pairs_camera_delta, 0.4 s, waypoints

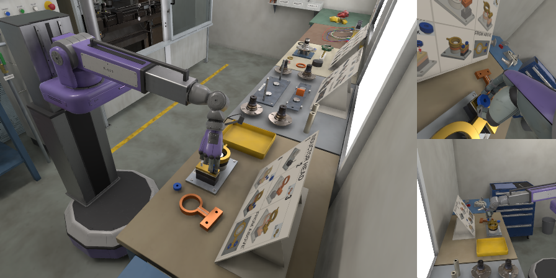R 22 99 905, -5 77 63, -16 62 -77, 21, tips 16 29 121, 23 65 122, 6 66 121, -8 28 68, -16 30 58. Camera 1594, 4 -78 -62

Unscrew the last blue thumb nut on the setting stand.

position x=-2 y=+0 z=+0 rotation rx=+2.3 ry=-44.2 rz=-36.1 grip=-15 thumb thumb_x=+0 thumb_y=+18 thumb_z=-6 index index_x=-1 index_y=-8 index_z=-2 middle middle_x=+0 middle_y=-7 middle_z=-3 ring ring_x=+0 ring_y=+0 ring_z=-4 little little_x=+0 little_y=+1 little_z=-1
